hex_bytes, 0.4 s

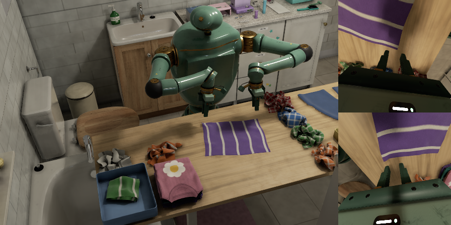R 107 1145 1442, -11 98 -19, 19 -17 -97, 26. L 378 1149 1479, 5 99 -10, -12 10 99, 32. Base. Camera 1243, -4 62 79, 100 7 0

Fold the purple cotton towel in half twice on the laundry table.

80A84F81180A81F78F8BE8207F98017FA7F578F8BD800800800
